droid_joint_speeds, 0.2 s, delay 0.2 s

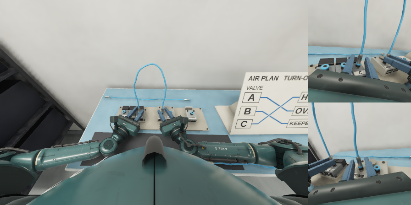R joints 36 42 -90 120 -55 -59 -81, 430 -45 72, 91 41 -6, 41 -91 0, 29. L joints 29 49 -81 122 121 49 101, 431 81 72, 90 -44 -6, -44 -90 -1, 30. Torso joints 421. Base. Head 0 48. Camera 108 0 497, 67 0 -74, 0 -100 0

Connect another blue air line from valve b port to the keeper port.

[-0.07, 0.11, -0.02, 0.19, -0.06, -0.07, -0.05, 0.72, -0.08, 0.13, -0.01, 0.16, -0.06, 0.05, -0.01, 0.72, 0.000, 0.000, 0.000, 0.00, 0.00, 0.00]
